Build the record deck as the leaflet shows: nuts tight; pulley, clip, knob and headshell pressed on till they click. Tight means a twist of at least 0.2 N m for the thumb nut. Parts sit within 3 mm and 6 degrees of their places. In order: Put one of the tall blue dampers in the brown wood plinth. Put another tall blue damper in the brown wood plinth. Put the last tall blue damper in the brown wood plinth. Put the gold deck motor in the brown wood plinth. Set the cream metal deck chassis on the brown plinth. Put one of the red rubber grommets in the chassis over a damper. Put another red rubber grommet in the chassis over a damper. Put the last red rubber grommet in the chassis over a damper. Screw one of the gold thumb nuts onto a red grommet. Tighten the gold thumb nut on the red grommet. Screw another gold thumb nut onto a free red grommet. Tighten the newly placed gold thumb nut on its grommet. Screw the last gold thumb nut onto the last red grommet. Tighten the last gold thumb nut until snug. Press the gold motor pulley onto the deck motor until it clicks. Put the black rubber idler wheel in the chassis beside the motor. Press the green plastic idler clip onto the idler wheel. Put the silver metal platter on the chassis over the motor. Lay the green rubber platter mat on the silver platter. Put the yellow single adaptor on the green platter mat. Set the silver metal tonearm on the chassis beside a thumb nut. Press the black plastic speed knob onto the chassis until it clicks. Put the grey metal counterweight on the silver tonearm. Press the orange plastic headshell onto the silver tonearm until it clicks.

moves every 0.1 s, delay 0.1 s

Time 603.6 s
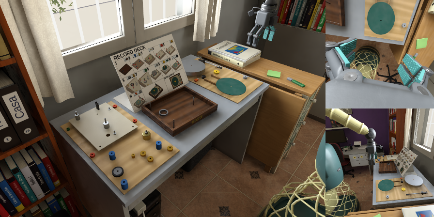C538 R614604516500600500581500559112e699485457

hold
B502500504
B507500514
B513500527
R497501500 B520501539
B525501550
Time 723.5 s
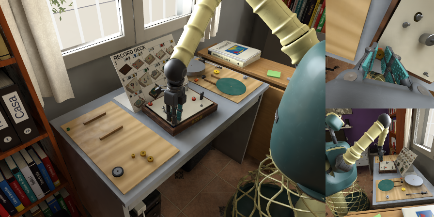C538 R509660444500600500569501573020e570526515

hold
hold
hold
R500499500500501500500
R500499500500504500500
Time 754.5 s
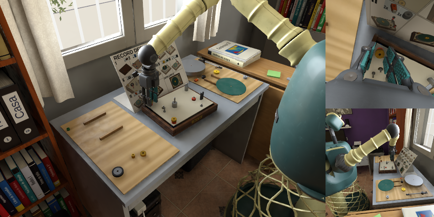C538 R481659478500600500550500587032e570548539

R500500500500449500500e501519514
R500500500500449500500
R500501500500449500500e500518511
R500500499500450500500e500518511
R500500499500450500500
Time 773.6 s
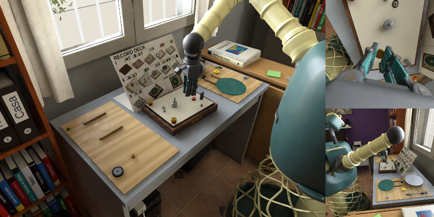C538 R530647480500600499474501597020e606550565

R510519515e510512509
R503520505501499499500e498509503
R501515501
R501508500
R500504500
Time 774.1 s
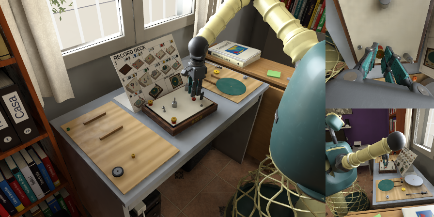C538 R536656488500600500470500595020e613557571

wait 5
R500499499
hold
hold
hold
R500501499
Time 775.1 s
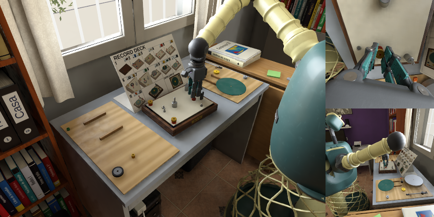C538 R536656488500600500470500595020e612557571

hold
R499502500
R499503500
R500504500
R501504499
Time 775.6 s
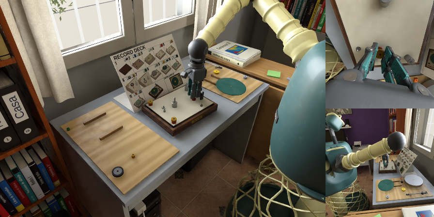C538 R536658488500600500470500595020e612557571

R500504499
R500504500
hold
hold
R500502500500506500500
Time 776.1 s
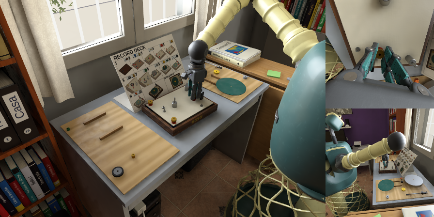C538 R536659488500600500470500595020e611557571

R500502500500513500500e499500500
R500502500500517500500
R500502500500518500500
R500502499500518500500e499498498
R500502499500518500500
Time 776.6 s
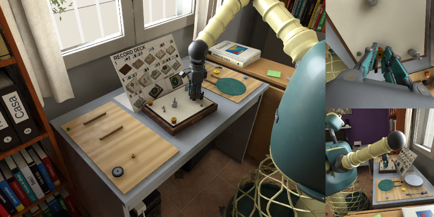C538 R536659488500600500496500600020e611556570

R500502500500519500500
R500502500500518500500e499498499
R500502499500516500500
R500502499500513500514
R500501499500508500512
